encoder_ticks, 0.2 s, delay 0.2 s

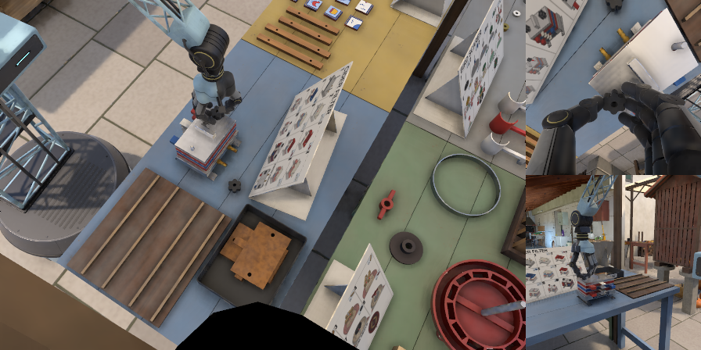R joints -40 45 -20 96 21 43 151, 697 316 146, 0 0 -100, -77 -64 0, 32, tips 0 -27 176, 30 21 177, 0 28 178, -30 21 177. Torso joints 580. Base. Camera 1105 -264 1222, -16 38 -91, 89 45 3
1588,2565,1820,3135,2291,2533,3761,32,0,-27,176,30,21,177,0,28,178,-30,21,177,580,0,0,2048

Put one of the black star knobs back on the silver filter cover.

1536,2583,1746,3134,2366,2552,4003,17,0,-22,175,30,21,177,0,21,177,-30,21,177,580,0,0,2048
